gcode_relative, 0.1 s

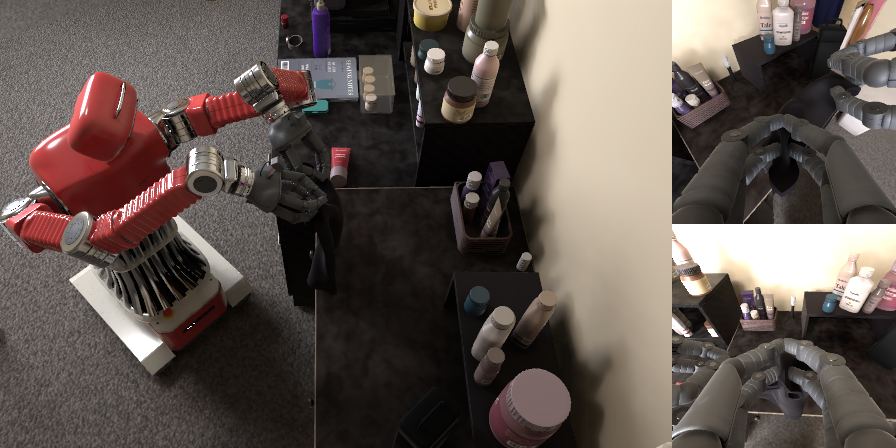R 722 191 333, 58 65 -50, 75 -66 0, 0, tips 18 -4 147, 18 5 148, -18 10 145, -18 -11 146. L 655 264 298, 78 -2 -62, -3 -100 0, 0, tips 19 4 147, 18 -6 148, -18 -8 145, -18 10 146. Camera 1248 -284 1300, -39 40 -83, 72 70 0

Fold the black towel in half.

T1 G91 G1 X-1.8 Y-1.2 Z-1.4 A-0.4 B0.6 C0.0 S0.0
T2 G91 G1 X-0.7 Y-0.7 Z-2.0 A0.0 B0.2 C0.0 S0.0
